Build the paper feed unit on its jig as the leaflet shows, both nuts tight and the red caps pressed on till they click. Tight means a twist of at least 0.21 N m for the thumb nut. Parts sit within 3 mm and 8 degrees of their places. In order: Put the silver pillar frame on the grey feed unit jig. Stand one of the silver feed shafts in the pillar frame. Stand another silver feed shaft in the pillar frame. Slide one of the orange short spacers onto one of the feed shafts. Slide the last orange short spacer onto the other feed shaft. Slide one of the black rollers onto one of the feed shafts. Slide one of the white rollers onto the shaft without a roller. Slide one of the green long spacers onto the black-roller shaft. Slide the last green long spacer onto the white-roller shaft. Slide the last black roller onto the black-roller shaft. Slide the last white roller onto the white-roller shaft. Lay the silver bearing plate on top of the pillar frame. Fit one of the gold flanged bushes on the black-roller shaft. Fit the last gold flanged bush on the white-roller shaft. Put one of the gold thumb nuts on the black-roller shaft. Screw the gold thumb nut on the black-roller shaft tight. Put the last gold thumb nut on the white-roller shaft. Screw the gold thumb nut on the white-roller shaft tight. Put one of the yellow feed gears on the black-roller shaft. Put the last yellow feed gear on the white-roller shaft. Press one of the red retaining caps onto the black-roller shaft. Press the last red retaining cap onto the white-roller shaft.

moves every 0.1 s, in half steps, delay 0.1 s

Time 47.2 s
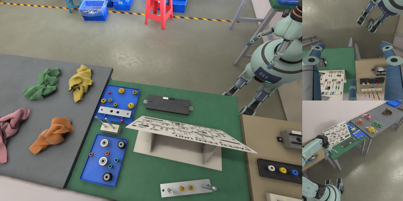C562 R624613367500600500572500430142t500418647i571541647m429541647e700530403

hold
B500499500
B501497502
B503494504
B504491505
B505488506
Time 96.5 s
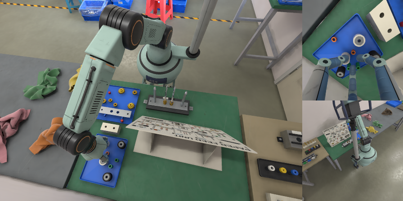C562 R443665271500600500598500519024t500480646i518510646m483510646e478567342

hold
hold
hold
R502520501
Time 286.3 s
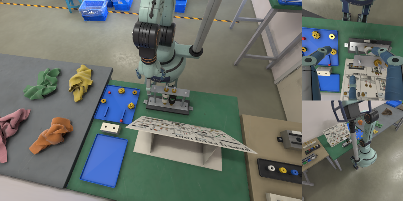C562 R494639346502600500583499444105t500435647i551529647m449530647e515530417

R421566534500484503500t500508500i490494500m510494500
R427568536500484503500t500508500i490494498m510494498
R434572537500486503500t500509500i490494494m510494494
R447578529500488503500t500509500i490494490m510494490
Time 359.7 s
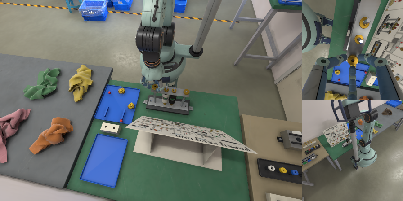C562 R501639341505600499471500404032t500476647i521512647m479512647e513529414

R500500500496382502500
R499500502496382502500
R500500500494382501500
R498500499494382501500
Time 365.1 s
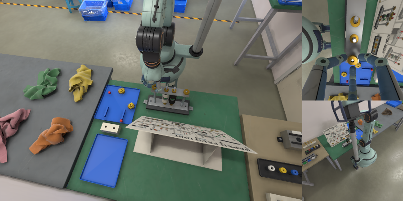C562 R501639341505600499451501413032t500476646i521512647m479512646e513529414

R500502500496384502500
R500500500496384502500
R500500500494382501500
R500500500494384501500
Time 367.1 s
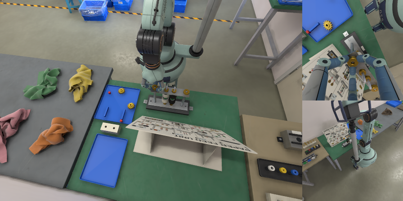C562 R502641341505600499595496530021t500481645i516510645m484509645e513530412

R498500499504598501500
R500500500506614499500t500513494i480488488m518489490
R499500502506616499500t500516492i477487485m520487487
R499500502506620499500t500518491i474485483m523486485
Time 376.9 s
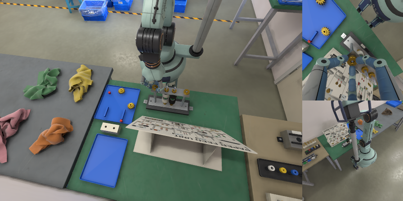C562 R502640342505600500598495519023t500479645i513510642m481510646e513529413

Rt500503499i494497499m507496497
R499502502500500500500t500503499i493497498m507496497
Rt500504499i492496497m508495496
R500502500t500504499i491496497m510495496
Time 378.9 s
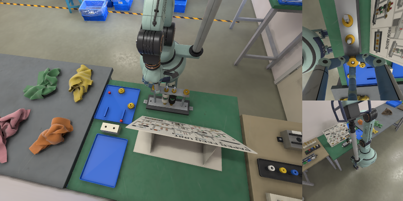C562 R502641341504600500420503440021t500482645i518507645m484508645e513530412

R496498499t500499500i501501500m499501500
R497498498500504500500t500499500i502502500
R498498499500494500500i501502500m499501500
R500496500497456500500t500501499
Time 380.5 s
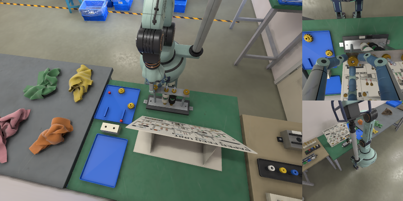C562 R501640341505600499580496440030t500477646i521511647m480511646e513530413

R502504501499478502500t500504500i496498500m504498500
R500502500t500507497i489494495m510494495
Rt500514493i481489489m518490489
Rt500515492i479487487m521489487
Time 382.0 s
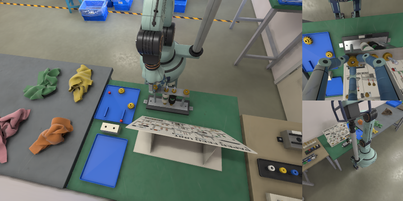C562 R501641341505600499562497422021t500482645i518509646m485509645e513530412

R502500501504608498500t500519490i474486483m522486485
R500500500504592498500
R500498500503580500500
R500500500503570500500
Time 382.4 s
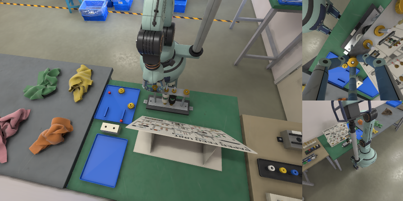C562 R501641341504600499489500401021t500482645i517509646m485509645e513530412

R501500498503570500500t500517491i477487485m520488487
R501500498503570500500t500513494i482490490m515492492
R500500500503564500500
R500500500501540498500t500512494i483490490m515491491
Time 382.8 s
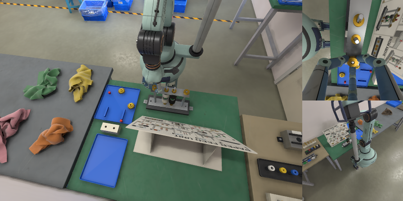C562 R501641341504600499446501416021t500481645i517509645m485509645e513530412

hold
R500500500500502500500t500512494i484490491m514492492
hold
Ri483490490m515492491
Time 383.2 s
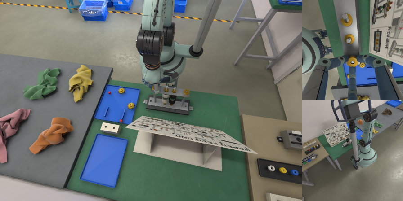C562 R501641341504600499427503432020t500481645i516510645m485508644e513530412

R500500500500508500500t500514493i482489489m516491490
R500500500503548500500
R501500498504584498500
R501500498503564500500t500516492i480487487m518490489
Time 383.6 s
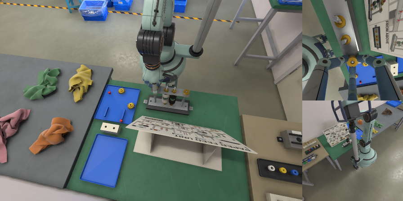C562 R501641341504600499413504451021t500481645i516510645m485508644e513530412

Rt500518490i478486485m521489486
R500500500500504500500t500517491i479486486m520490488
Rt500515493i482488489m517491490
R500500500500504500500t500516492i481487488m518491490
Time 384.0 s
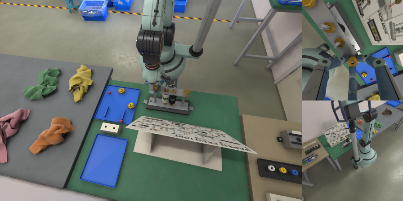C562 R501641341504600499405504469020t500481645i516510645m485508644e513530412

R500498500502526501500
R500498500503546500500
R498498499501536498500
hold
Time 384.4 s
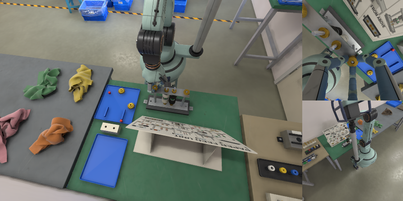C562 R501641341504600499401504490021t500481645i517509645m486508644e513530412

R500500500500502500500t500516492m516490490
hold
Rt500517491i479488487m517489489
Rt500514493i483490490m515491491
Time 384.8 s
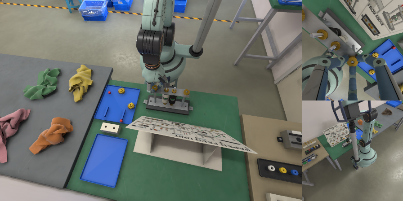C562 R501641341504600499400504493021t500481645i517509645m486508644e513530412

R498498499t500505498i494496497m505497497
Rt500499500i501500500m499501500
Rt500498500i502501500m498502500
hold
hold
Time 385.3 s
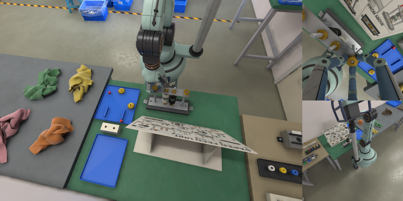C562 R501641341505600499400504493025t500478646i519510646m483509645e513530412

R500498500500494500500
R500496500499462502500
R500492500497426500500
R502492501496410499500
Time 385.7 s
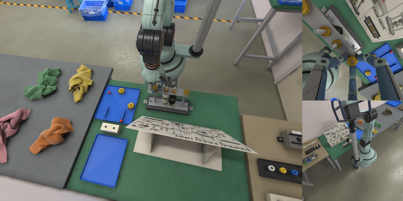C562 R501640341504600499404504473026t500477646i519510646m483510645e513530412

R502496501496410499500
R500502500496408502500m499500500
R498504499496408502500i501501500m498501500
R500506500497408500500
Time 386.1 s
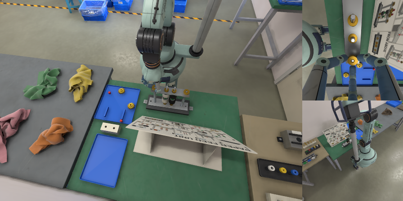C562 R501640341504600499443502418027t500478646i519510646m483510645e513529413

R502506501497414500500t500503501i497499501m501500502
R502504501497448500500i497499501m501500502
Rm501499502
R499502502500498500500t500503498i495497497m503498498
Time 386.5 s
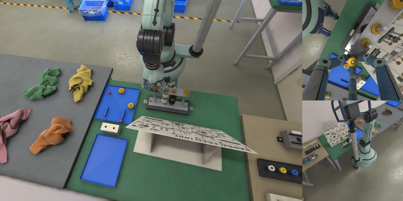C562 R502641341504600499489499401026t500480647i519511647m482511646e513530413

Rt500509495i487492493m512493493
Rt500510496i487492494m512493494
Rt500511496i485491493m513493494
Rt500514494i480489489m517490491
Rt500514493i479489488m518490490
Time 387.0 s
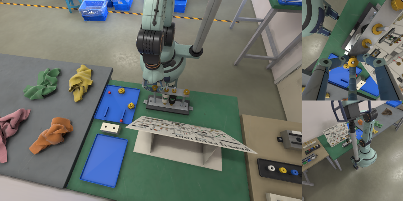C562 R501641341504600499489500401021t500483646i518510646m484509645e513530412

Rt500512495i481490490m516491492
Rt500511495i483492492m514492493
R498500499500508500500t500509496i485492493m512493494
R498500499503548500500i485493493m511494494
R500500497503584500500t500508497i486494494m510494495
R500500497503564500500t500509496i485493493m511493495
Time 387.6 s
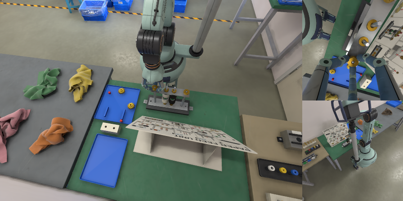C562 R501641341504600499466501406022t500482646i518510646m485510645e513530412

Rt500511495i483493492m512493494
Rt500509496i485494493m509494495
R500500500t500510496m510493495
R500500500500504500500i484494493
R500500500500522500500
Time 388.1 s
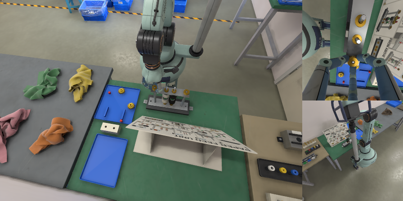C562 R501641341505600499449502414022t500482646i518509646m485510646e513530412

R500500500502542501500i485495494m509494496
R501500498503550500500t500509496m508494496
R501500498501546498500i486496494
R501502498501530498500t500508496m506493496
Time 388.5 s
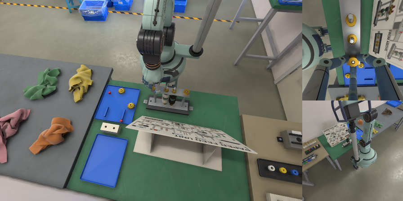C562 R501641341504600499429503430022t500482646i519509647m485511646e513530412

Rt500507497i487497495m505493497
hold
Rt500508496i485496494m506491496
R500500500500504500500t501509496
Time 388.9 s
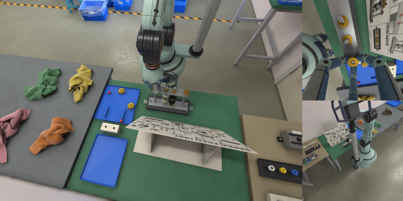C562 R502641341505600499420503440022t500482646i518510646m485511646e513530412

R500500500502522501500t500507497i492494496m508495496
R500500500502540501500t500509497m510495496
R500500500503550500500t500510496i490494495m511493495
R500500500501548498500t500507497i493498497m506493497
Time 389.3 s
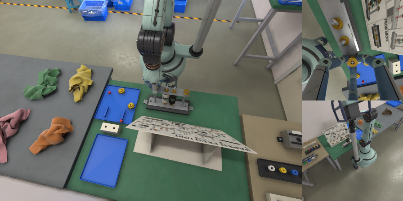C562 R502641341504600499412503453022t500481646i517508646m485512646e513530412

R500500500500530500500i492500497m504492497
Rm503490497
Ri491502497
Ri490502497m503488496
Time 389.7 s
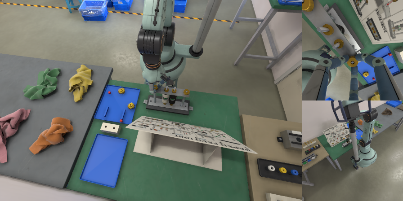C562 R502641341504600499403504474022t500481646i518506646m486514646e513530412

Rt500510496i487500496m506486495
R500500500500502500500t500516492i479495490m514482489
R500502500501508498500t500522488i473491484m521478483
R499502502501524498500
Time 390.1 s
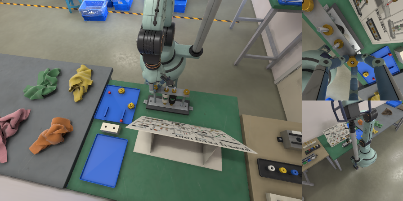C562 R502641341504600499403504475021t500481646i517507646m486513646e513530412

R499500502503536500500i474492486m520478484
R499500502502526501500t500522488i473493485m520476483
Rm519476483
hold
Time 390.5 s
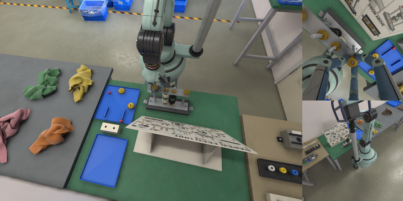C562 R502641341504600499400504492020t500481646i517506645m487513645e513530412

hold
R500502500501530498500i472494485m518475483
R500502500503556500500
R500500500502542501500
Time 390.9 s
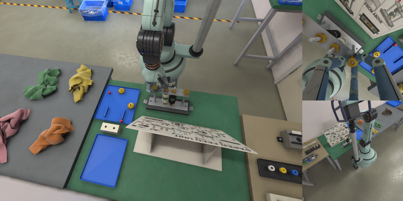C562 R502641341505600499400505506020t500481646i517506645m487513645e513530412

Ri473496485m517473483
hold
hold
R500500500501516498500i473498486m516472483
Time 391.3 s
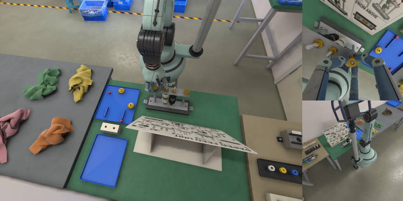C562 R502641341504600499402504518020t500481646i517506645m487514645e513530412

R500500500501528498500
R500502500500520500500m516470482
hold
Ri472499487
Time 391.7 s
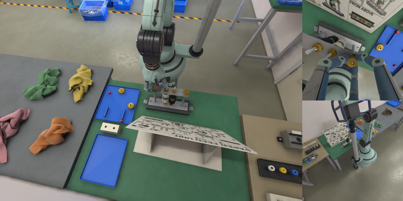C562 R502641341504600499405505530020t500481646i517506645m487514645e513530412

hold
R500500500t500517491i479496490m515476486
Rt500506498i493499498m505492497
R500498500t500499500i501500500m499500500
Rt500497500i502502500m497501500
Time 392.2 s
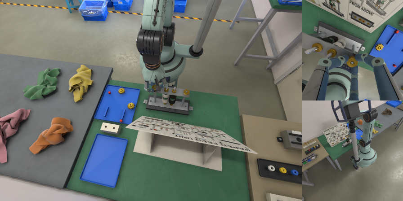C562 R501641341504600499405504530022t500480647i518505646m487514645e513530412

Rt500496500i503503500m496501500
hold
Rt500498500m498500500
Ri501502500m498499500
R500496500t500499500i501503500m497498501
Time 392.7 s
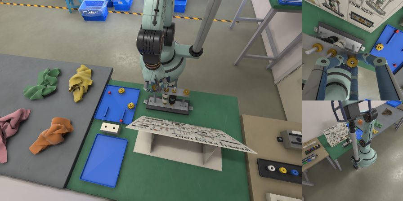C562 R502641341504600499405504530030t500476647i521508646m484516645e513530413

R501478498i501504500m496498501
R501458498
R498450499m498499501
R494456501500496500500t500494500i505504500m494502500
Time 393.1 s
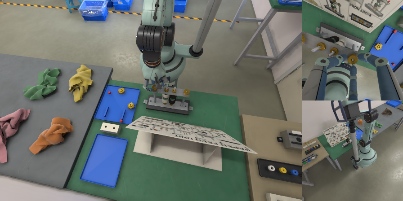C562 R502636341504600499405505531033t500475647i522511646m480513646e513530415

R479474509500482500500t500493500m493502500
R461494516500466500500
R449506523499454502500t500498500
R444512524499444502500
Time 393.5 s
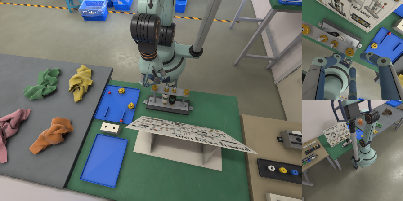C562 R497630343505600499402505518044t500469647i526515646m474515647e516530419

R443516521499440502500
R447518516498438503500
R451518514498438503500
R456518513499438504500
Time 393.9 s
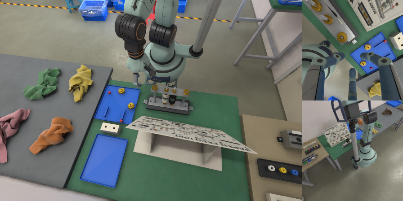C562 R485633347504600499403504474046t500469647i527515646m473515647e519530415

R461520514499440504500
R462520515499438502500
R464522516499438502500
R465526514498440503500
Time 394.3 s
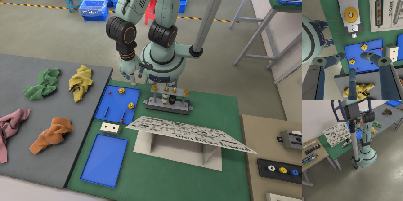C562 R476638351504600499425502433046t500469647i527515646m473515647e519530410

R465530514498440503500
R468530514500440503500
R471532513500438503500
R472536512499438502500
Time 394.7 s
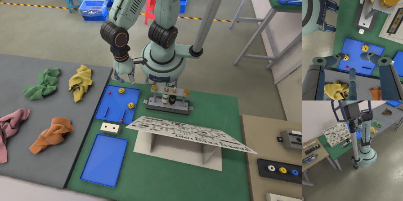C562 R468644354503600499463500407046t500469647i527515646m473515647e516530404

R472538512499440502500
R473540513500440503500
R473540513500438503500
R472542515499438502500
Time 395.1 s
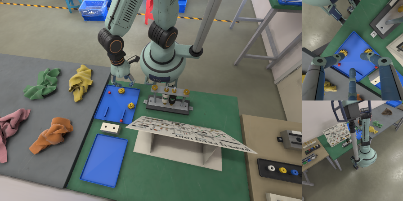C562 R462652357502600500508500400046t500469647i527515646m473515647e511531397

R471544513499440502500
R468544514499440502500
R468544514500444503500
R470544515500452503500
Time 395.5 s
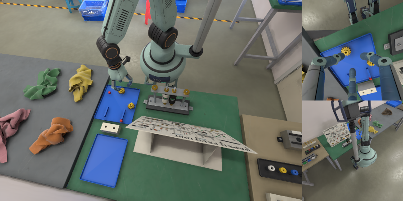C562 R456662359502600500552499415046t500469647i527515646m473515647e503533390

R479536509499464502500
R488524503499478502500
R496514502502488501500
R500508500502494501500
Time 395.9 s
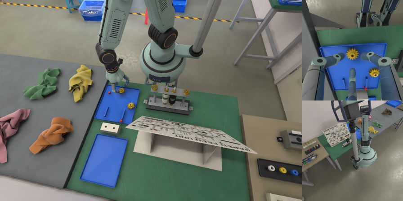C562 R451669362501600500573499432046t500469647i527515646m473515647e495536385

hold
hold
hold
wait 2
R500522500t500498500i502501501m499501500
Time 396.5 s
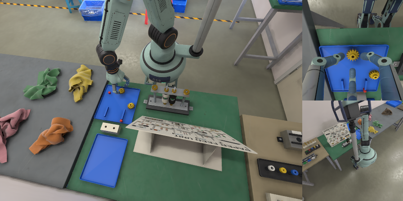C562 R451670362500600500575500434046t500469647i527515646m473515647e494536385

R500542497
R498542496
R497530498
R500516500
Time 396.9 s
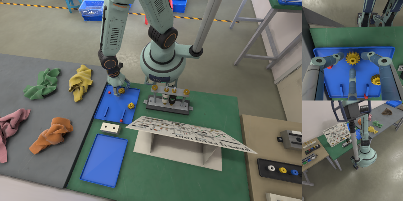C562 R451677361500600501575500434049t500467647i528516647m472516647e489539380

R500506500
hold
Rt500505500i495498500m504498500
hold
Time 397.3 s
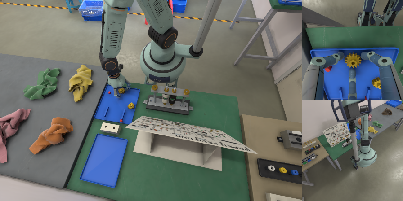C562 R450679361500600500575500434049t500467647i528516647m472516646e488540379

Rt500505500m504498500
Rt500505500i495497500m504498500
Rt500505500i496497500m504498500
Rt500506500i496497500m504498500
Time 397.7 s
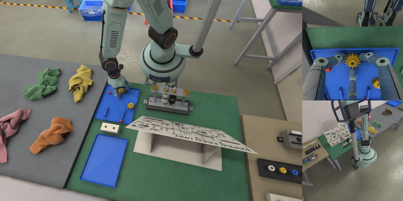C562 R450679361500600500575500434038t500473647i524514647m476514646e488540379

Rt500500499i500499500m501499500
Rt500504498i495497498m504498498
Rt500507497i491494496m508495497
R502500501t500511496i487493494m511494495
R502480501i488493495
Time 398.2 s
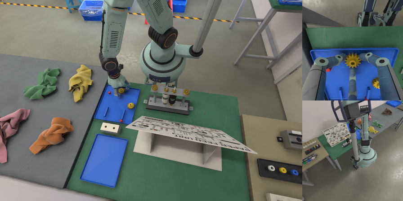C562 R451679361500600500575500434036t500474647i523514647m478513646e488540379

R506454499t500508497i490494496m508496497
R520432490t500506498i493494497m506497498
R538422478t500507498i492494497m507496498
R555420475500498500500i491493497m508495497
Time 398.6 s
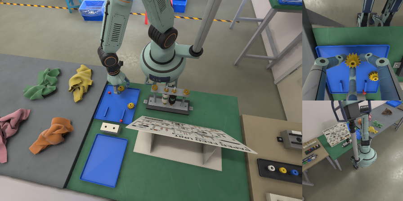C562 R452672361500600500575500434035t500475646i522514646m478512646e495536385

R564424477t500509497i490493496m509495496
R568426480i489492496m510494496
R574428479
R577436479i489492495
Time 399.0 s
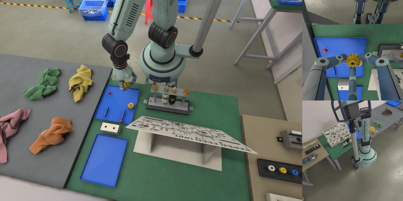C562 R466653355499600500576501435035t500475647i522513646m478512646e512531399

R581440477
R581444472500498497500
R582450468
R586454466
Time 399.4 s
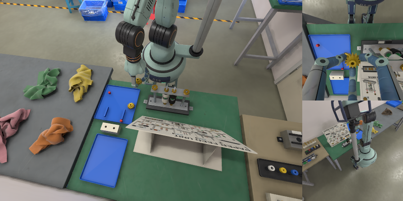C562 R483640350499600500576501435034t500475647i522513646m478512646e519530414

R591460466
R593466466
R593472463
R584480462
